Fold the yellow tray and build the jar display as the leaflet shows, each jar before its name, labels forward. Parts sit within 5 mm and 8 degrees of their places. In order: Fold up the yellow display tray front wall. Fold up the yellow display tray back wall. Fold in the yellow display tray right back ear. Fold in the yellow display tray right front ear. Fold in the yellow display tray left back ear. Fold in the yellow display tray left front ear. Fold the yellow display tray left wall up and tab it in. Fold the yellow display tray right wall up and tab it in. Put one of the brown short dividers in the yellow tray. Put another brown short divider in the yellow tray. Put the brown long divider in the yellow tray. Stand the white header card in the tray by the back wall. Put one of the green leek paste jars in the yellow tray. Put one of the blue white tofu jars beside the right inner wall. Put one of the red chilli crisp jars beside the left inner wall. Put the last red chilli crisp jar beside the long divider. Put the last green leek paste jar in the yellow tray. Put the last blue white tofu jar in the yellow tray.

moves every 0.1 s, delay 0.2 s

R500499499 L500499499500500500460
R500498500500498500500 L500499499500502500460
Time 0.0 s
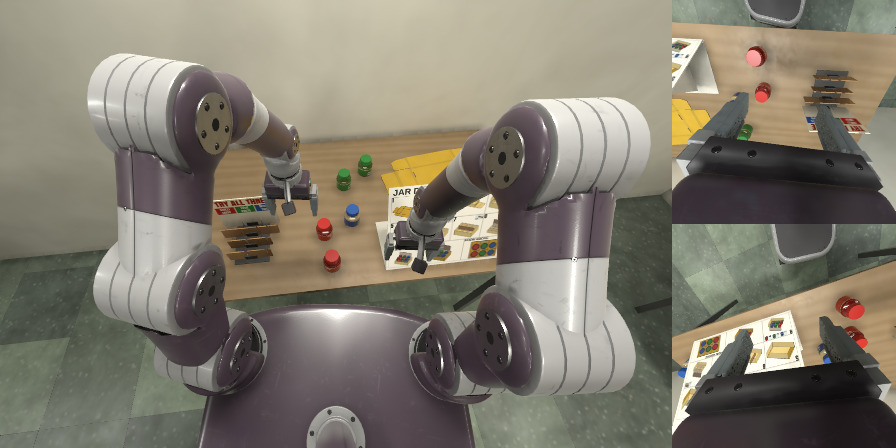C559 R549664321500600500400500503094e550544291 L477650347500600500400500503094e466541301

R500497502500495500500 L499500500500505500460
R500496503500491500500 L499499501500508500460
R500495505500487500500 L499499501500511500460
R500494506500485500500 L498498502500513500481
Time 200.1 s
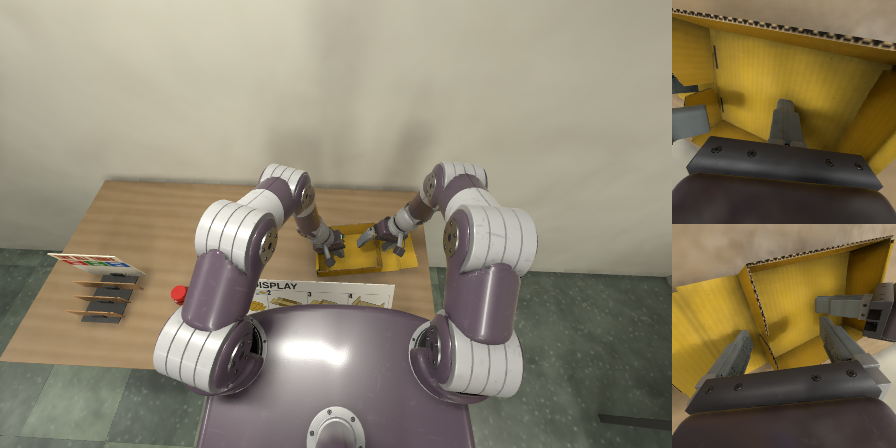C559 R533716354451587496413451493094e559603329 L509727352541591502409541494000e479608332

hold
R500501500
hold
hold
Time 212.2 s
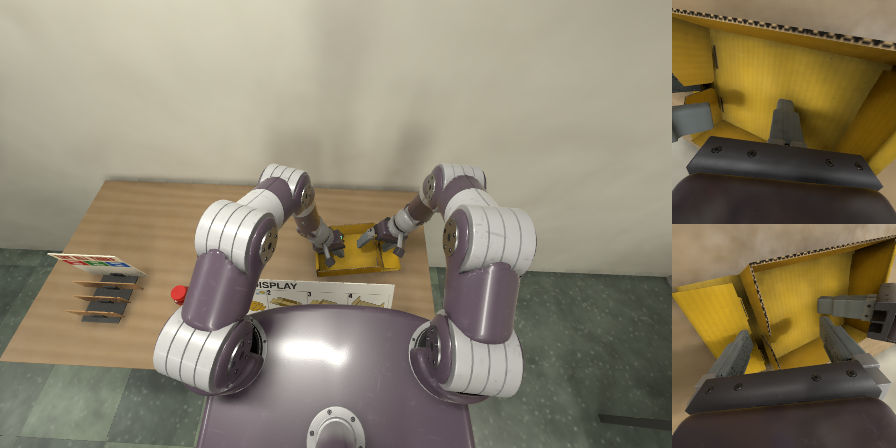C559 R534717354452588496412452492094e558603329 L509727352541591502409541494000e478608332

R508491502500501497500
R516488503501500495500
R522489503501500494500
R527492503500500492500
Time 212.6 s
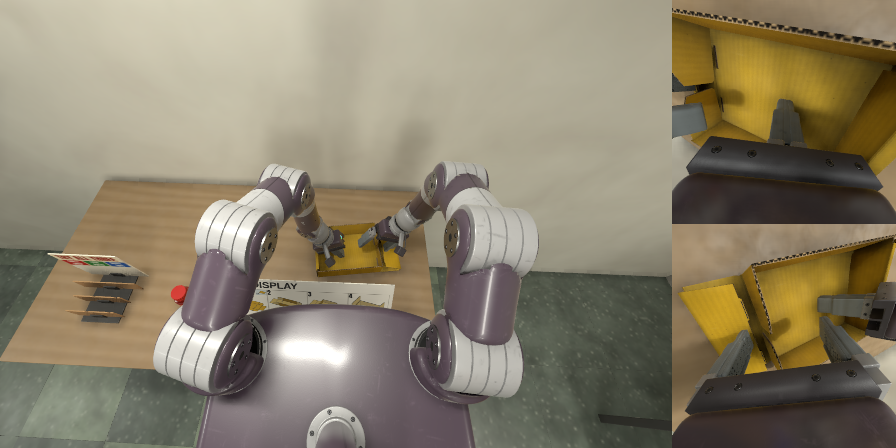C559 R536715354455589497411455493094e560599328 L509727352541591502409541494000e479608333

R530496504500500490500
R530502503500500489500
R529506503501500487500
R525510503501500487500
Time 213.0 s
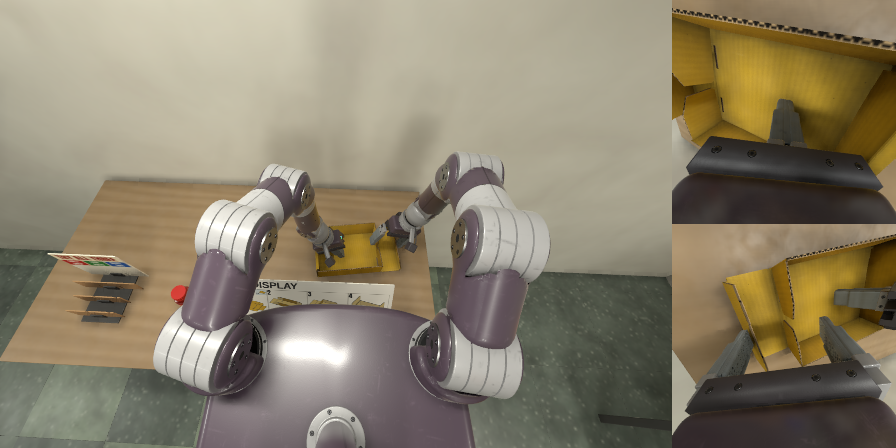C559 R548712355466594498406466493094e563595328 L509727352541591502409541494000e478608332

R518513502501500488500
R512513501500500490500
R506510502501500492500
R502505502
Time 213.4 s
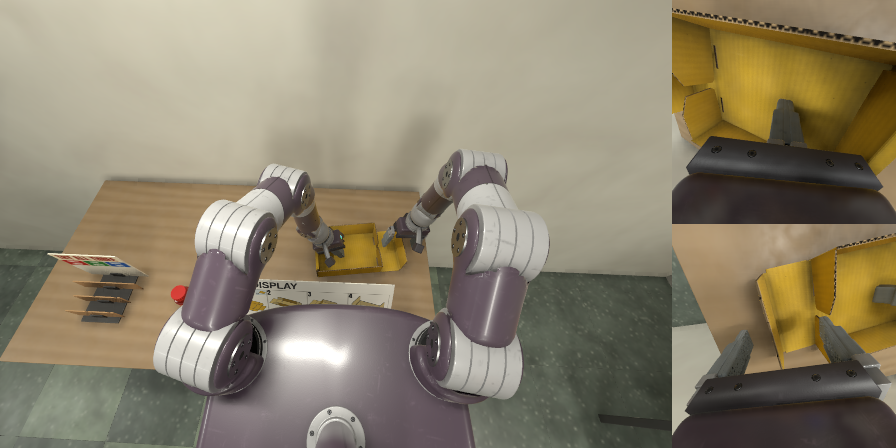C559 R558716356483598499402483492094e563596330 L509727352541591502409541494000e478608332

R500502501
hold
hold
R500500500500500500497
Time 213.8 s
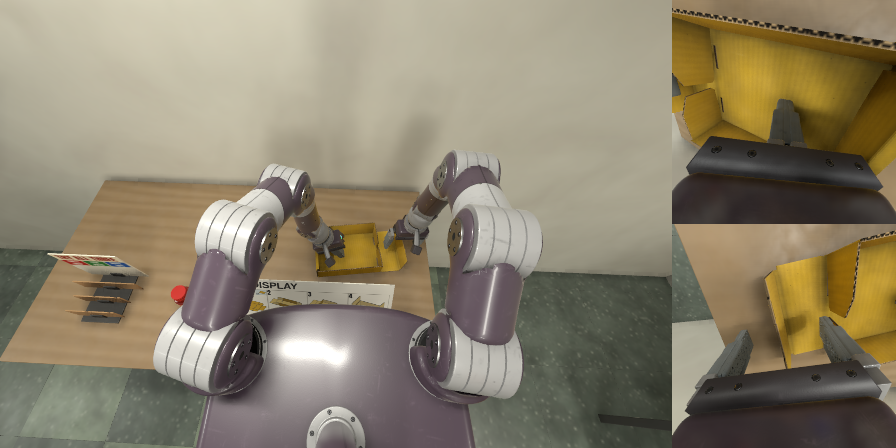C559 R559718356488599500401488492094e562597331 L509727352541591502409541494000e479608332

hold
R499500501499500500497
R499500501
R500500501500500500497
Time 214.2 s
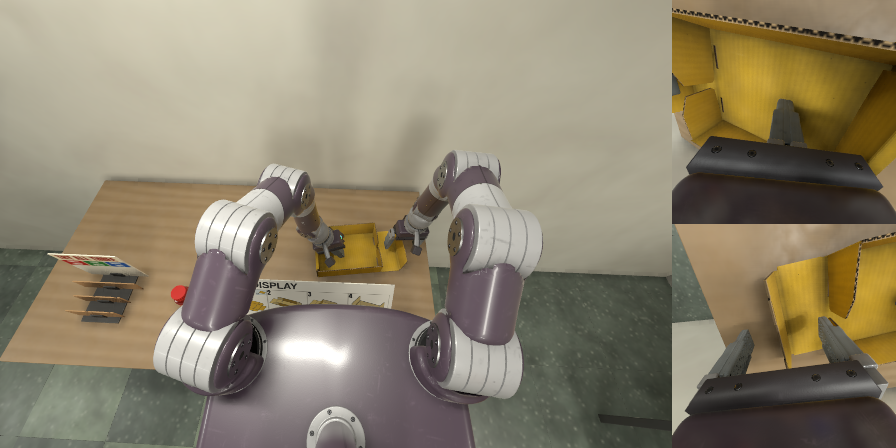C559 R559718356488599500401488492088e562597331 L509727352541591502409541494000e479608332

R500500501
R500500501500500500497
hold
R499500500500500500497
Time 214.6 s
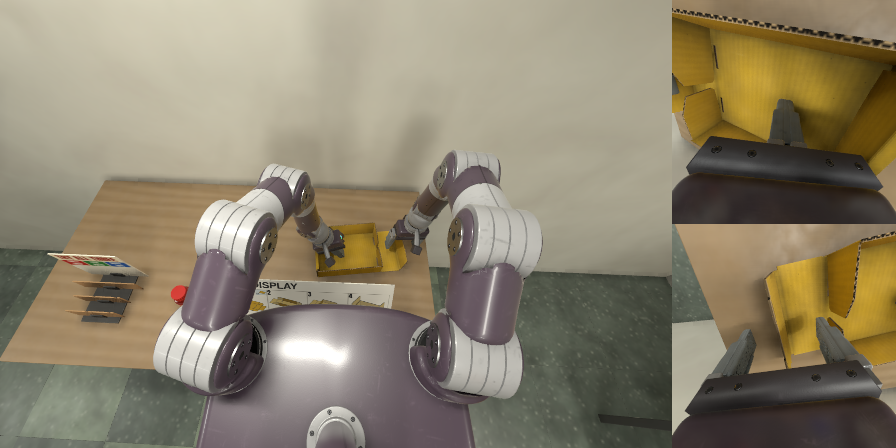C559 R559718356488599500401488492082e562597331 L509727352541591502409541494000e479608332

hold
R499500501500500499497
hold
R500501501500500500497
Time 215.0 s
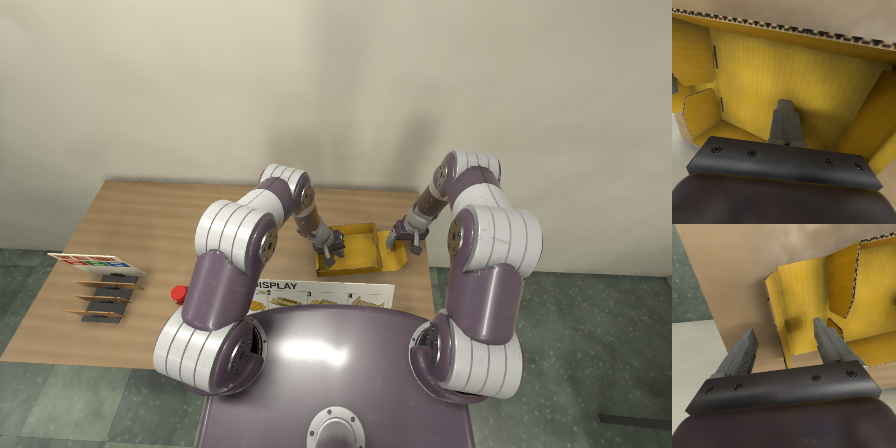C559 R559718356488599500401488492076e562597331 L509727352541591502409541494000e479608332

hold
R500500500500500500497
hold
R499500501499500500497
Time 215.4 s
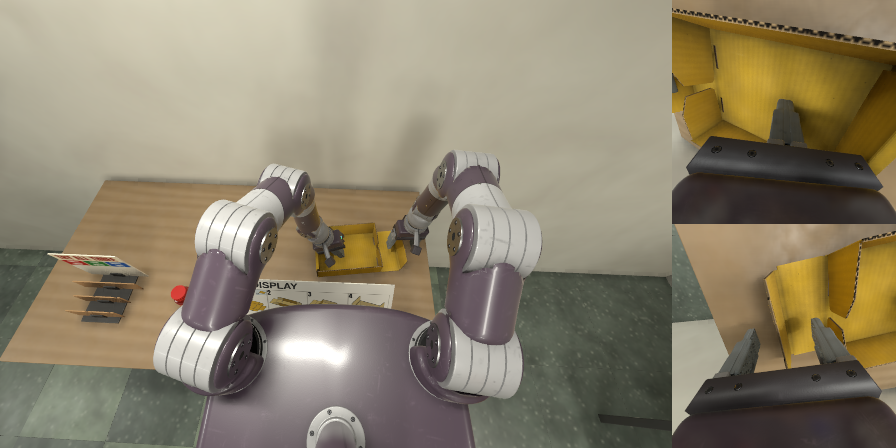C559 R559718356488599500401488492070e562597330 L509727352541591502409541494000e479608332

hold
R500500501500500500497
hold
R500500501500500500497
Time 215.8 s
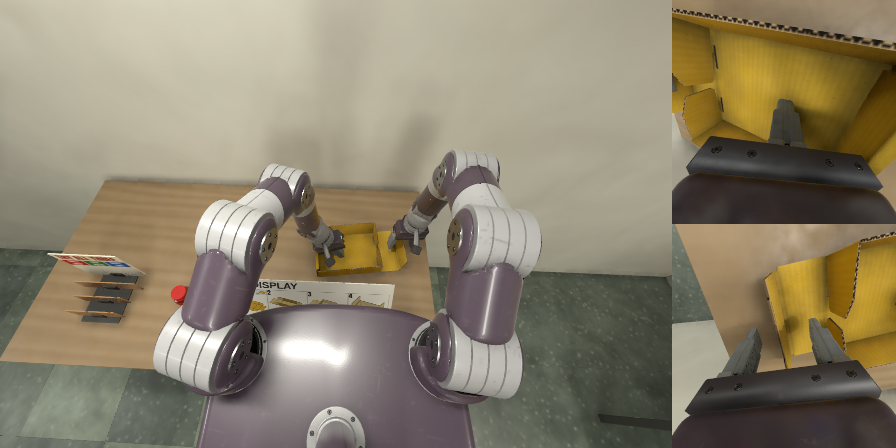C559 R559718356488599499401488492064e562597331 L509727352541591502409541494000e479608332

hold
R499500500500500500497
hold
R499500501500500500497
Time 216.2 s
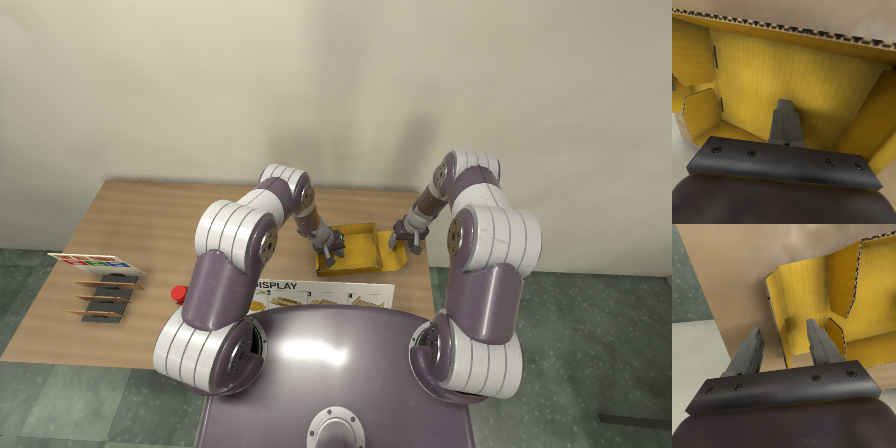C559 R559718356488599500401488492058e562597331 L509727352541591502409541494000e479608332

hold
R500500501500500500497
hold
R500500500500500500497
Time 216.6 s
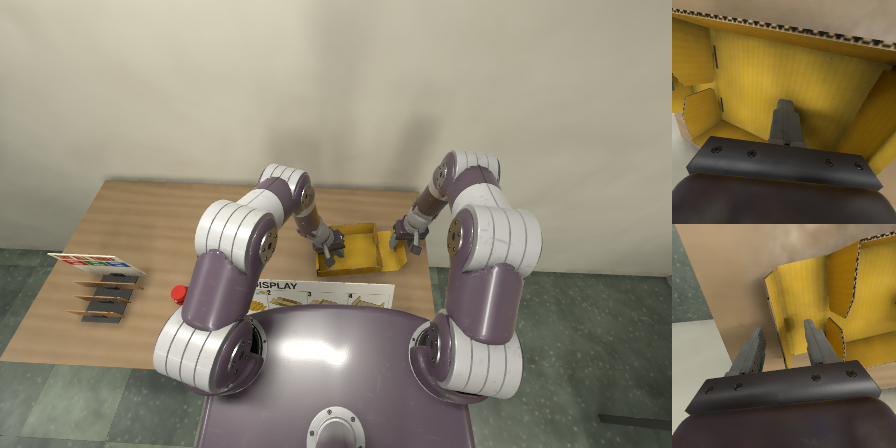C559 R559718356488599500401488492052e562597331 L509727352541591502409541494000e479608332

hold
R499501501500500500497
hold
R499500501499500500497
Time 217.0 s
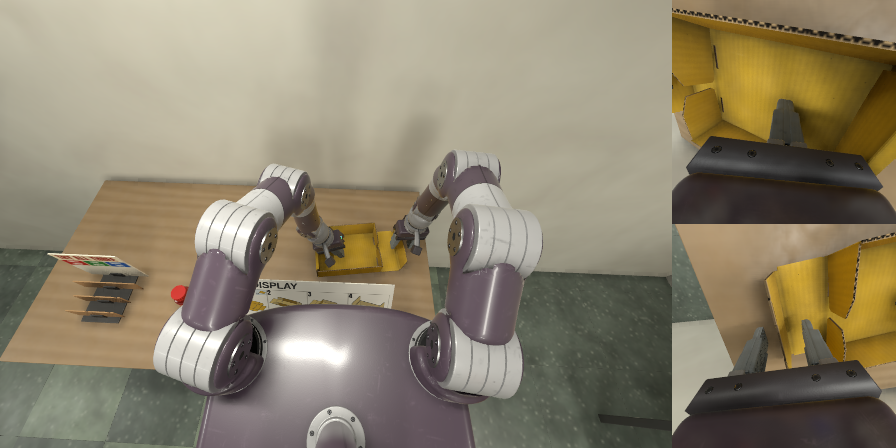C559 R559718356488599500401488492046e562597330 L509727352541591502409541494000e479608332

hold
R500500500500500500497
hold
R500500501500500500497
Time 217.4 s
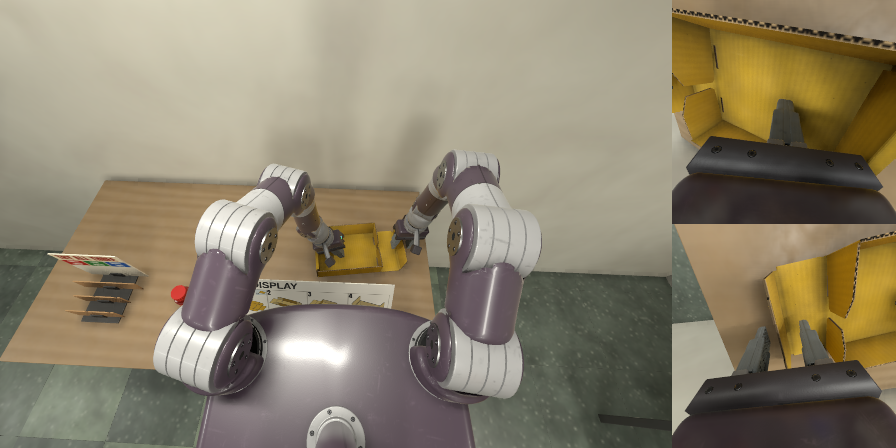C559 R559718356488599499401488492040e562597331 L509727352541591502409541494000e479608332

hold
R499500501500500500497
hold
R500500501500500500497
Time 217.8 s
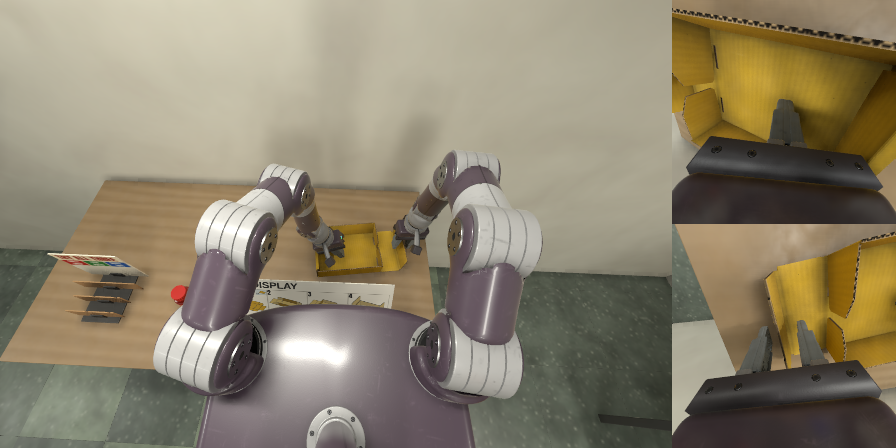C559 R559718356488599500401488492034e562597331 L509727352541591502409541494000e479608332

hold
R499500500500500500497
R499500500
R499500501500500499497
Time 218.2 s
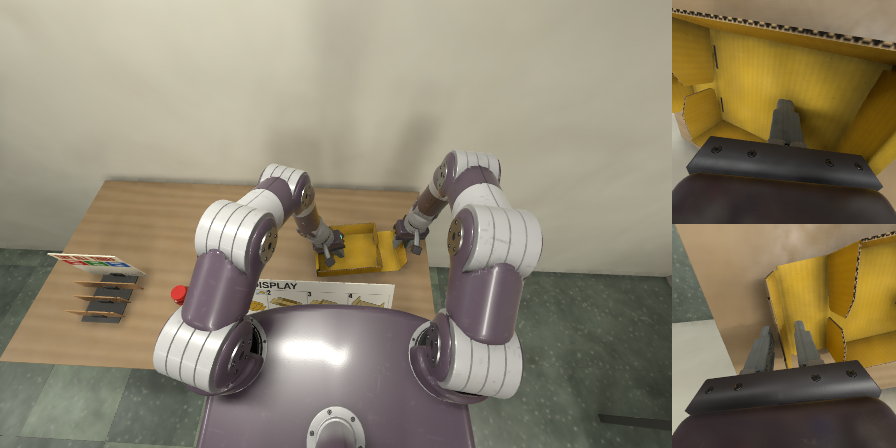C559 R559718356488599500401488492028e562597330 L509727352541591502409541494000e479608332

hold
R500501501499500500497
hold
R500500501500500500497
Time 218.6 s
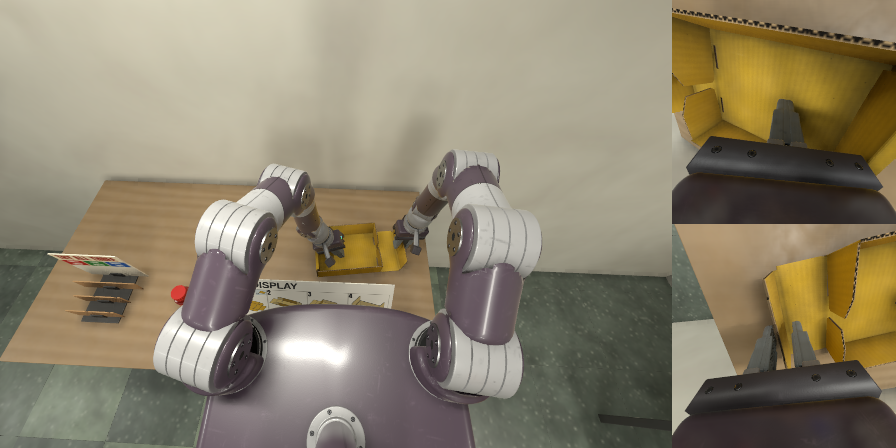C559 R559718356488599500401488492022e562597331 L509727352541591502409541494000e479608332

hold
R499500500500500500497
hold
R500500501500500500497
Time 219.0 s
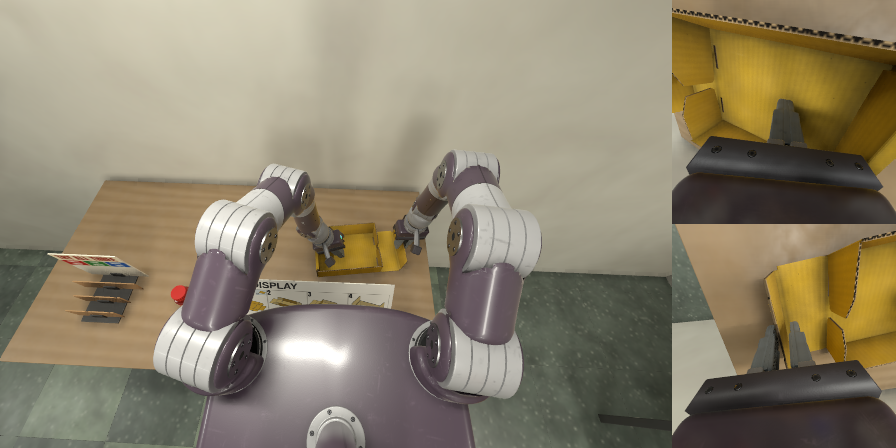C559 R559718356488599500401488492016e562597331 L509727352541591502409541494000e479608332

hold
R500500501500500500497
hold
R499500500500500500497
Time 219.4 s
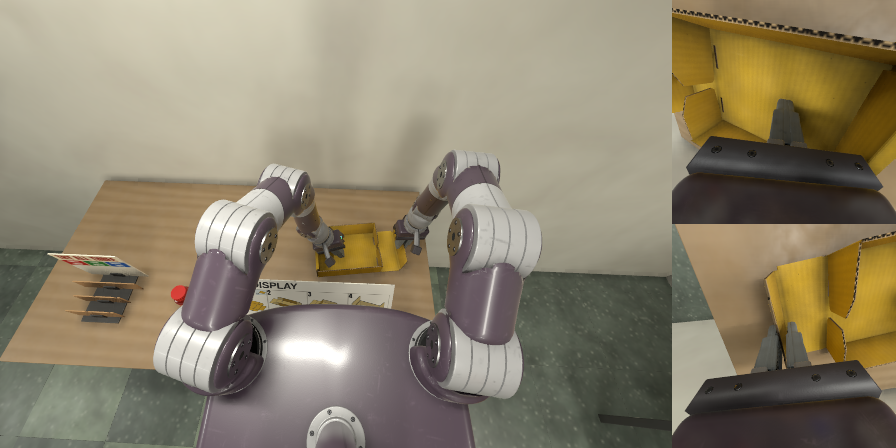C559 R559718356488599500401488492010e562597331 L509727352541591502409541494000e479608332

hold
R499500501500500500497
hold
hold
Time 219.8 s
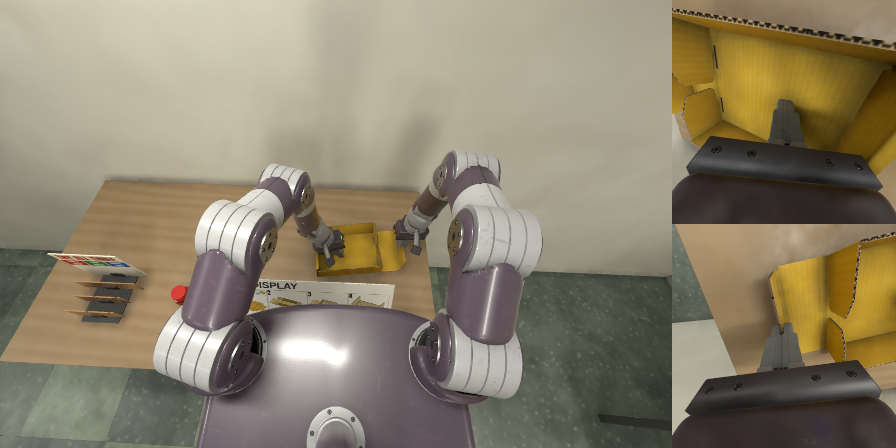C559 R559718356488599500401488492002e562597331 L509727352541591502409541494000e479608332

R498497500500500499500
R498494500500500498500
R497491500500500497506
R496488501500500497500
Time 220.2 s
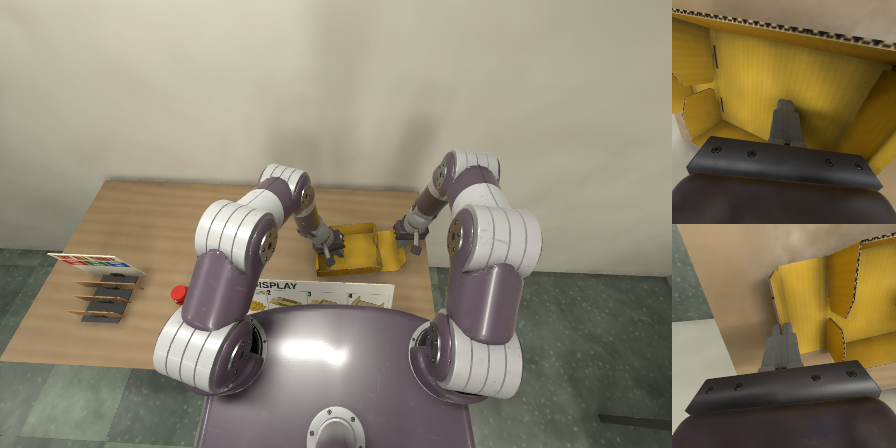C559 R559717356490599500401490492002e561595331 L509727352541591502409541494000e478608332

R495486501500500495500
R493485500500500492500
R490485500500500491506
R487486500500500491500
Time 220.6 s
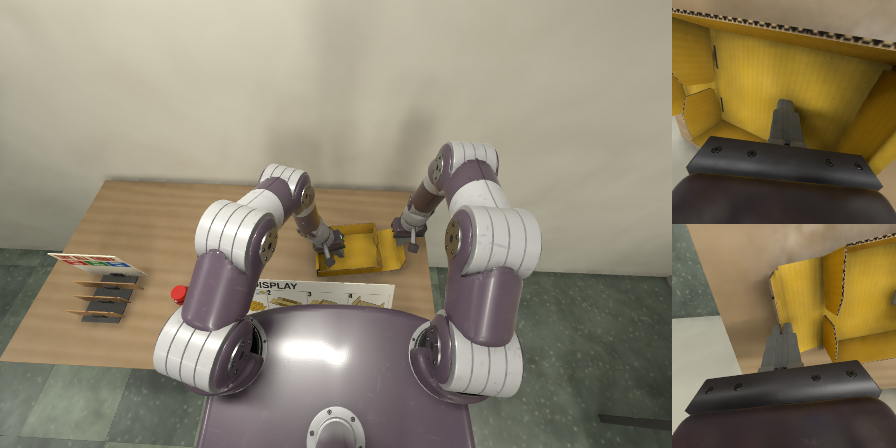C559 R557712356497600501400497492002e556589331 L509727352541591502409541494000e479608332

R485487500500500491500
R483488500500500490500
R482489500500500491500
R481491500500500492500
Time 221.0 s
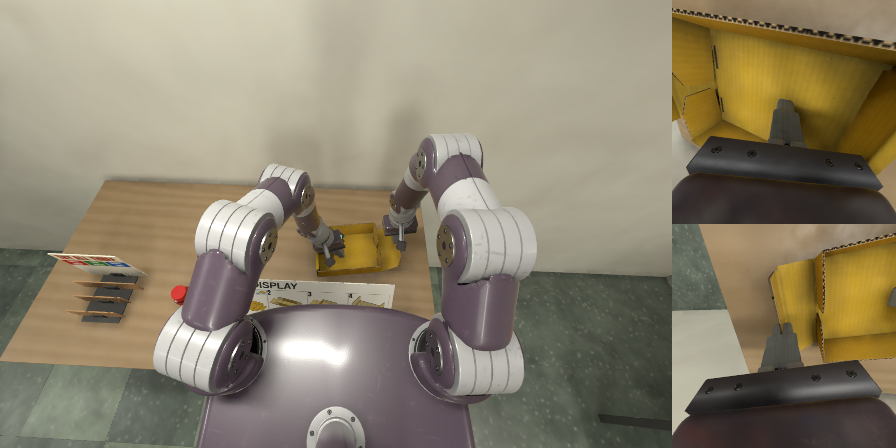C559 R552706356513599502401513492002e545585328 L509727352541591502409541494000e479608333

R481493500500500492500
R481495500500500492500
R482497500500500493500
R484499500500500494500
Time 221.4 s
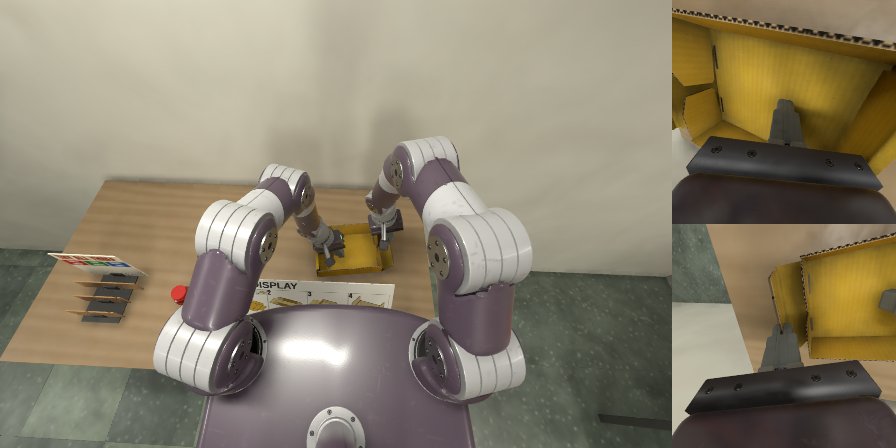C559 R545702355527596503404528492002e534585324 L509727353541591503409541494000e479608333

R487500500500500497500
R491500500500500499500
R495501501500500500500
hold
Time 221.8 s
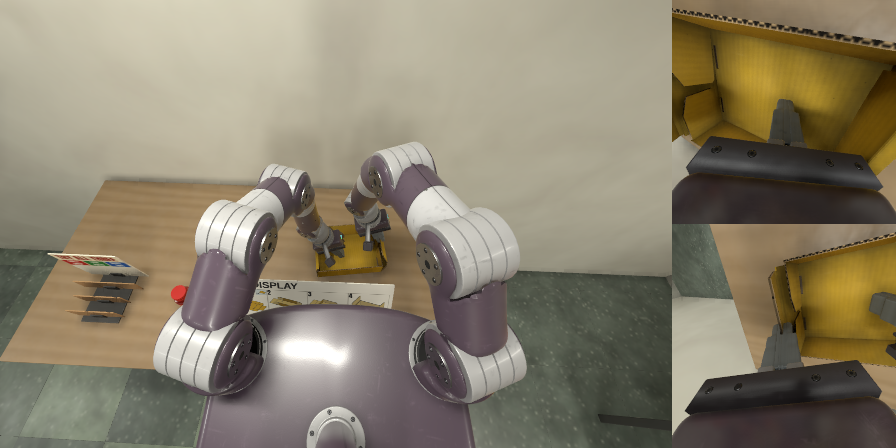C559 R539701355536593503407536492002e528587323 L509727353541591502409541494000e479608333

hold
hold
hold
R499501501500500501540
R499500502500500501540
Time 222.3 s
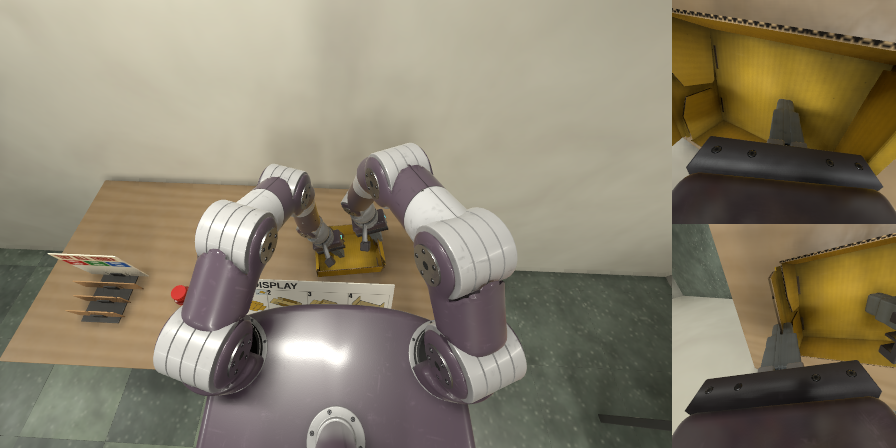C559 R538701355536593503407537492002e528587323 L509727353541591503409541494000e479609333

R500500502500500501540
R500500501500500500540
hold
hold
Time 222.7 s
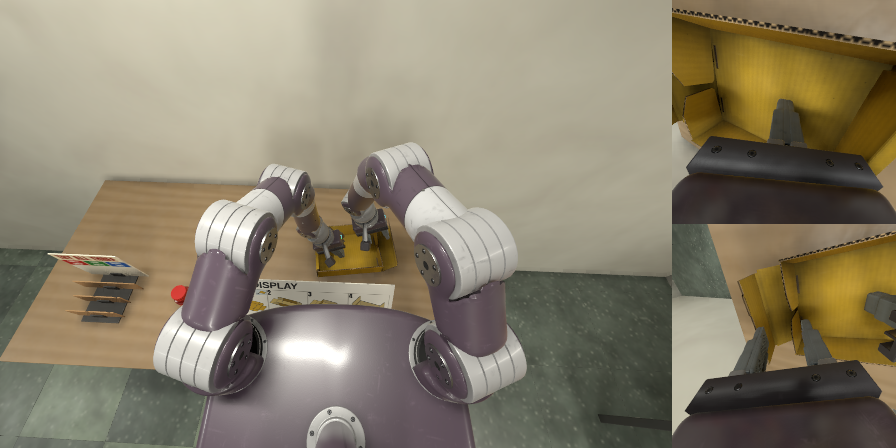C559 R538701355536593504407536492077e528587323 L509727352541591502409541494000e479608332

R503499501500500503500
R508498502499500509500
R514499502498500514500
R517502501498500516500
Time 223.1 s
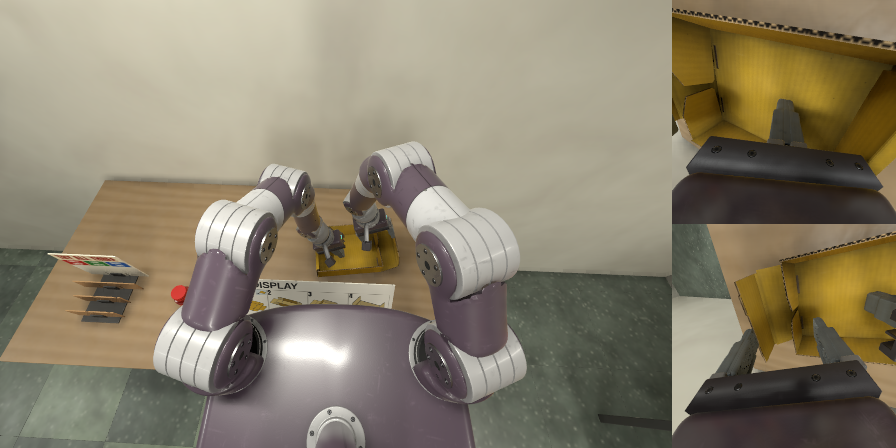C559 R540701355531595503405531492078e531585323 L509727352541591502409541494000e479608333

R516505501498500518500
R514508501498500518500
R512510501498500518500
R510513501498500518500
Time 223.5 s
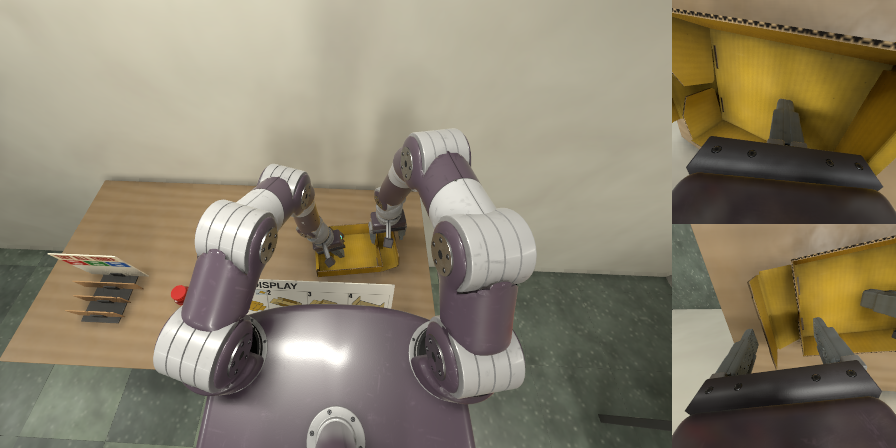C559 R546703355505600500400505492078e545582328 L509727352541591502409541494000e479608332

R507515502499500518500
R503514502499500519500e530521502
R500512501499500519500
R499511501499500519500
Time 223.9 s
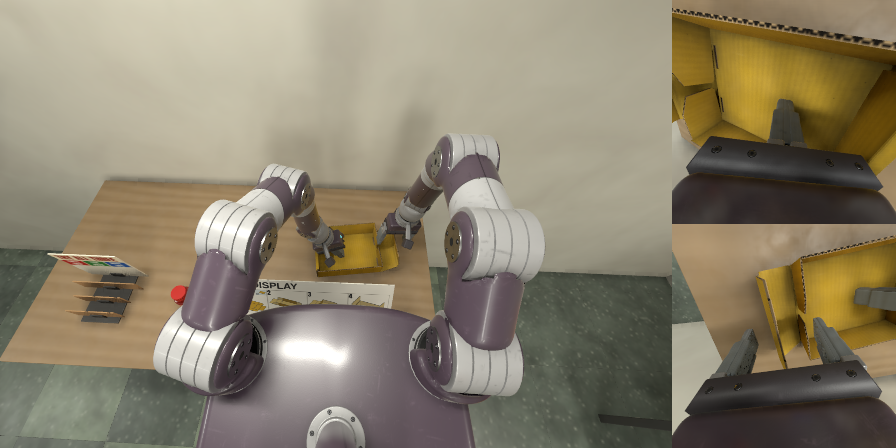C559 R550709355479598498403478493078e559589330 L509727352541591502409541494000e478608332

R498511501499500519500
R496510500499499519500 L500511498
R494508500499499518500
R492506499499500517500
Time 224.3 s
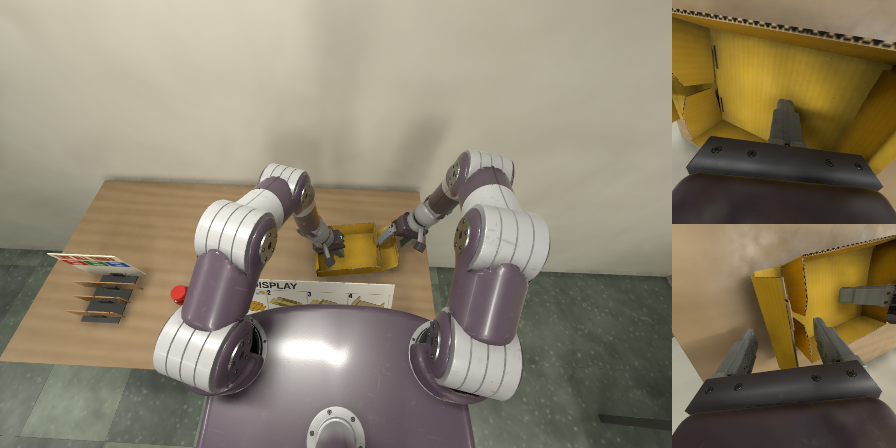C559 R549713355453588497412452493078e569600330 L509727352541591502409541494000e478608332

R493504499499500513500
hold
hold
hold
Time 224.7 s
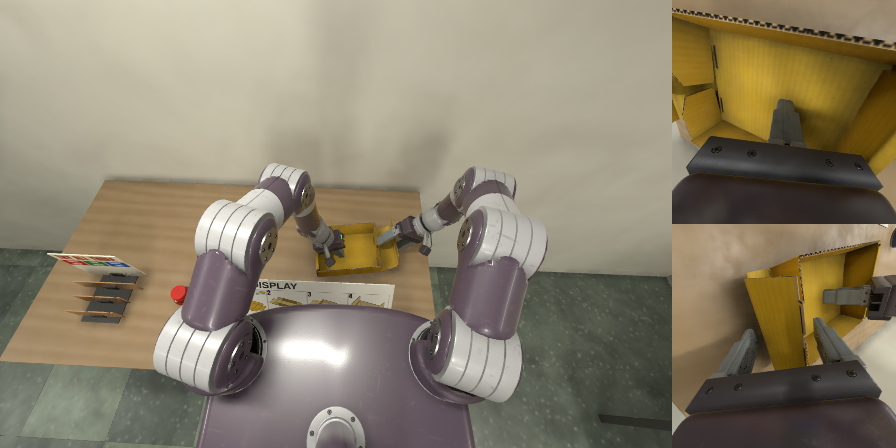C559 R547715355438578496422438493078e574608329 L509727352541591502409541494000e479608332

hold
R494498500499500503500
R490496500499500506500
R489492500500500506500
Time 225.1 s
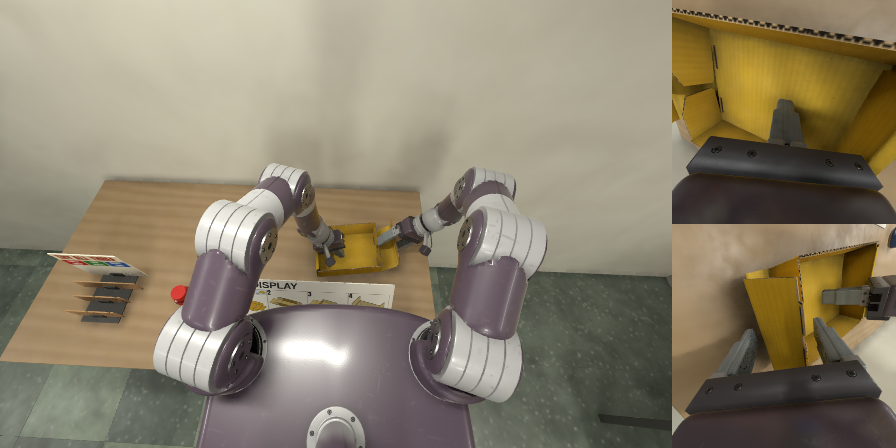C559 R546715355436577495423436493078e574608330 L509727352541591502409541494000e479608332

R490489500500500505500
R490489500499500504500
R490491500499500503500
R490492500500500503500
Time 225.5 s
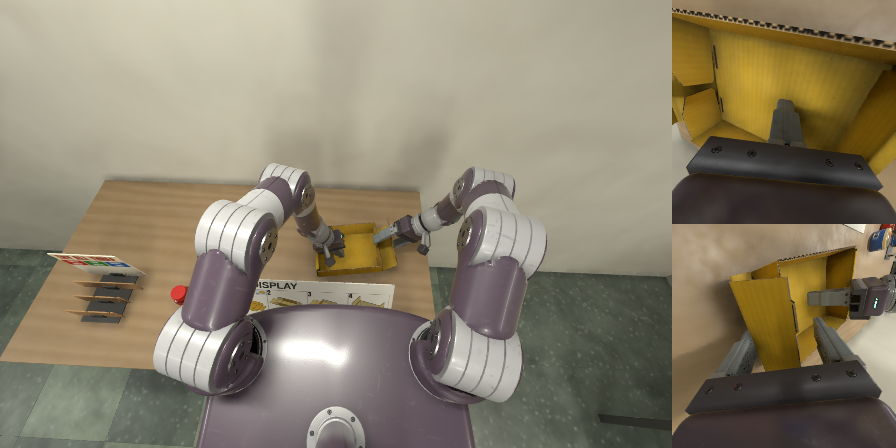C559 R542711355431572495428431494079e573607330 L509727352541591502409541494000e479608332

R489493501500500503500
R489495500
R490497499
R491498499
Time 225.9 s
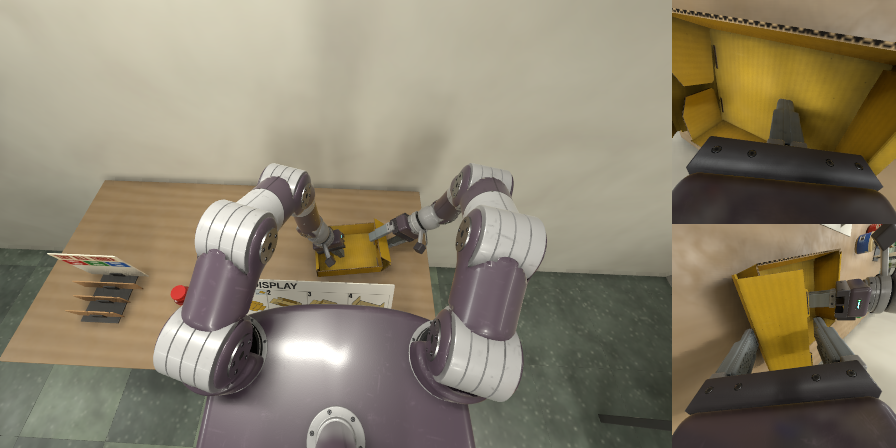C559 R538708355429570495430428494079e571605330 L509727352541591502409541494000e479608332

R492499499
R495500500
hold
hold
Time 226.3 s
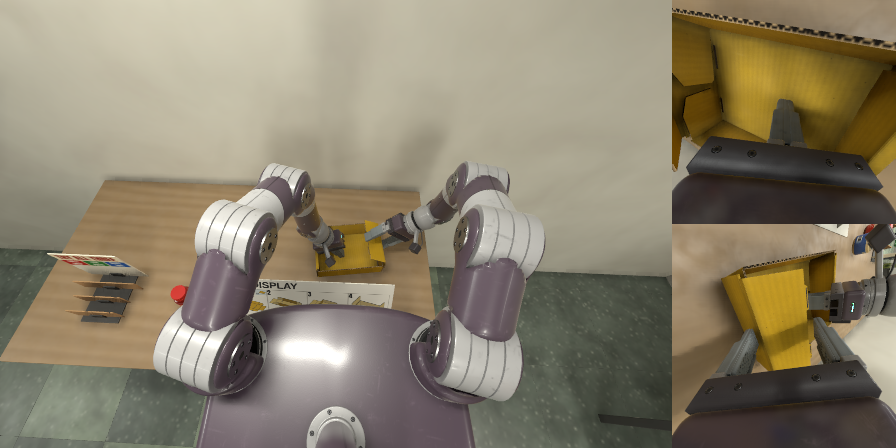C559 R535707354429570495430428494079e569604330 L509727352541591502409541494000e479608332

R503505501500500500471
R506509501
R505507501
hold
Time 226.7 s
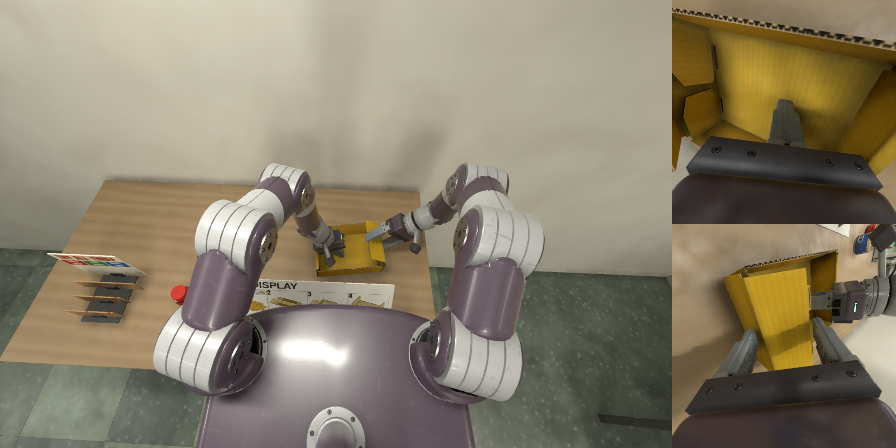C559 R536709354429570495430429494050e570606330 L509727352541591502409541494000e479608332

hold
hold
hold
hold
R504505500500500500472
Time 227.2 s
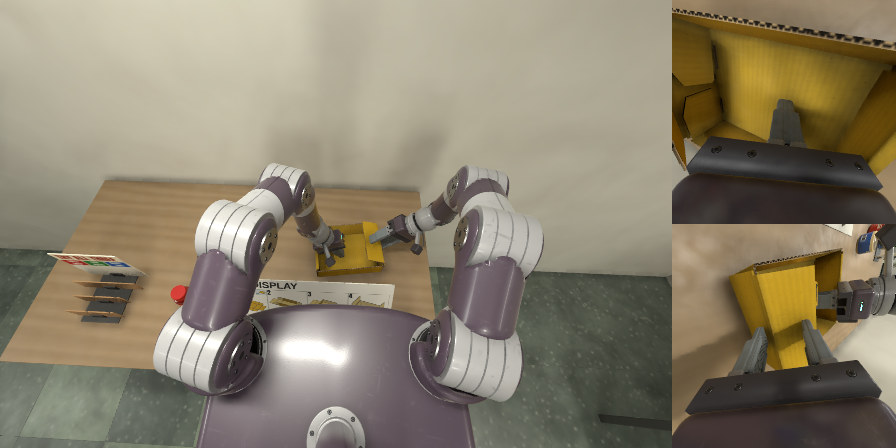C559 R537710354429570495430429494050e571607330 L509727352541591502409541494000e479608332

R509509500
R506507500
hold
R499501500500500500500
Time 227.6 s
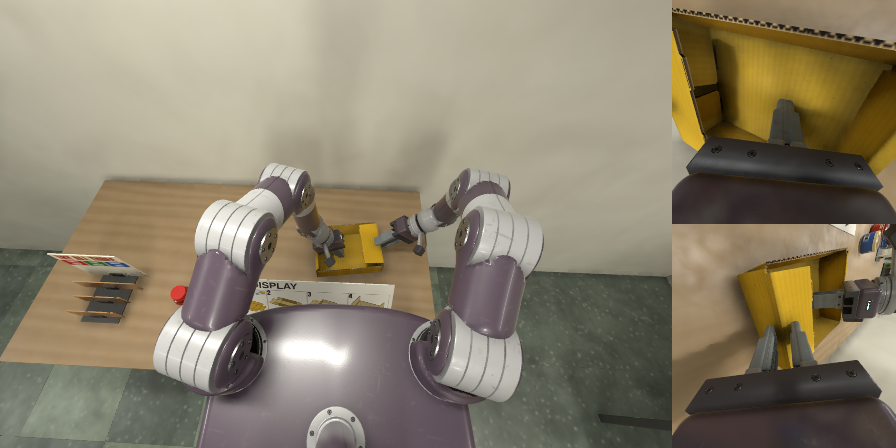C559 R539712354428570495431428494022e572609330 L509727352541591502409541494000e479608332

hold
hold
hold
R499501501500500493500
R499502501501500486500
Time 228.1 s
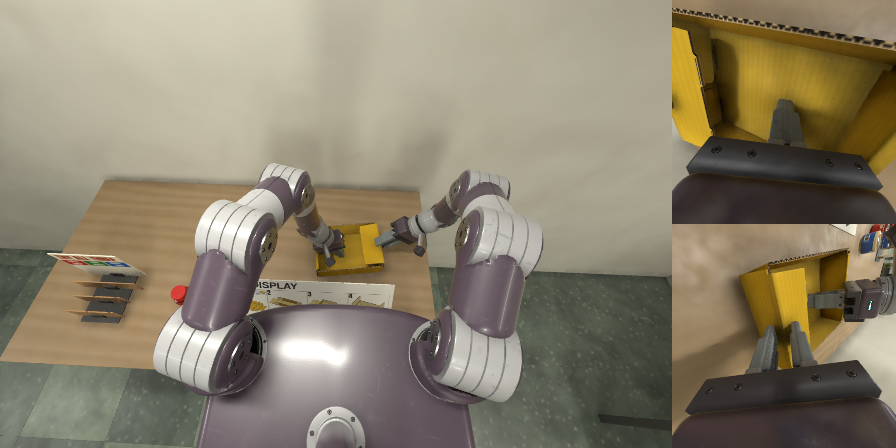C559 R539712354428570495431428494022e573610330 L509727352541591502409541494000e479608332

R498502501502500483500
R498503500501500482500
R498503500501500481500
R498503500501500481500
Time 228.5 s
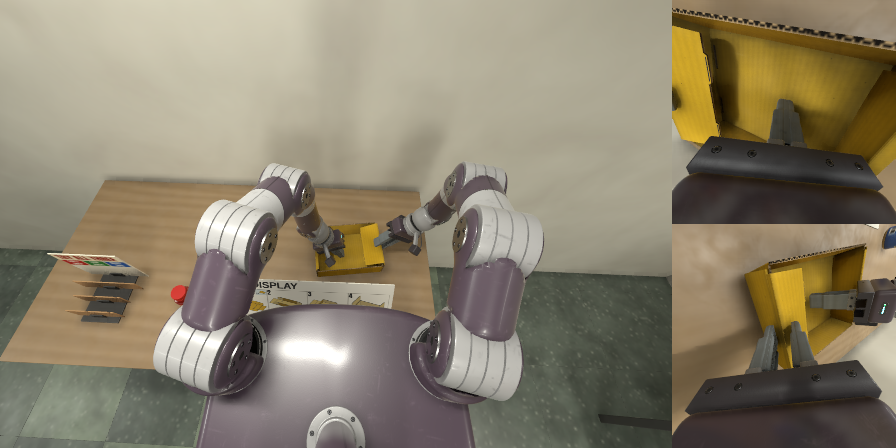C559 R539713355443582496418443493022e565601330 L509727353541591502409541494000e479608333

R499504501501500482500
R499504501501500485500
R499503501501500491500
hold
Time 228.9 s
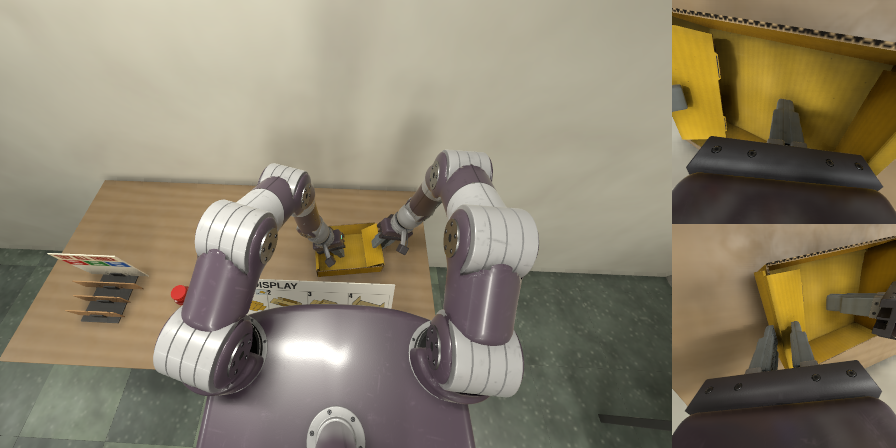C559 R539714354467595498406467492022e555595331 L509727353541591502409541494000e479608333

R500501501500500499500
hold
hold
R499503501500500494500
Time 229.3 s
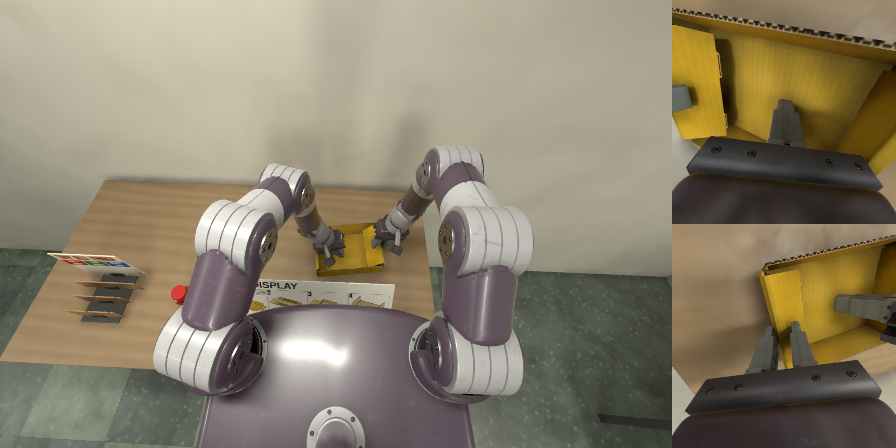C559 R539714354473596499404473492022e554594331 L509727352541591502409541494000e479608332

R499505501500500489500
R499507501501500486500
R499508501501500486500
R500507501501500488500
